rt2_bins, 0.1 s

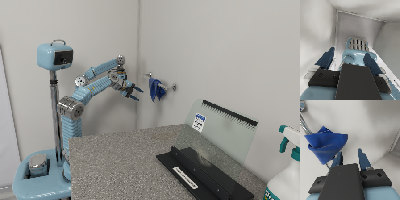R 474 -82 995, 86 12 -50, -50 -7 -86, 48. L 425 203 960, 0 0 -100, 0 -100 0, 94. Camera 31 -1350 1382, 36 88 -30, 93 -37 4

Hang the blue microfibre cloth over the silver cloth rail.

0 118 127 130 128 131 128 15 128 128 128 128 128 128 0
